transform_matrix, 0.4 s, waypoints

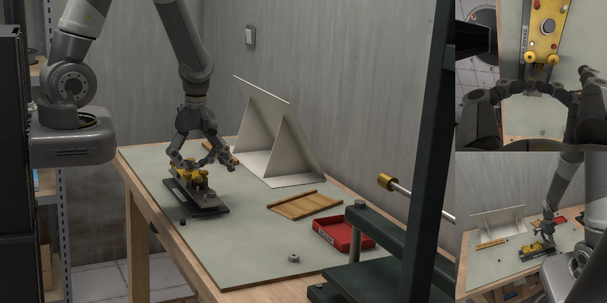R 386 51 129, 0 1 -100, 98 21 1, 19, tips 0 -23 158, 30 99 175, 0 20 159, -30 95 176. Base. Camera 54 -1498 707, 25 91 -32, 97 -25 3
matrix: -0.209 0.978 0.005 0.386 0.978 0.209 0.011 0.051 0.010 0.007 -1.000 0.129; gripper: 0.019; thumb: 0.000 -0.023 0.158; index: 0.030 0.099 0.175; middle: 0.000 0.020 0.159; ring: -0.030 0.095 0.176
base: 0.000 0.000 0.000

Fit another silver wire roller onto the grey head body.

matrix: -0.207 0.978 0.004 0.387 0.978 0.207 0.005 0.033 0.004 0.005 -1.000 0.094; gripper: 0.004; thumb: 0.000 -0.019 0.156; index: 0.030 0.098 0.175; middle: 0.000 0.013 0.157; ring: -0.030 0.094 0.176
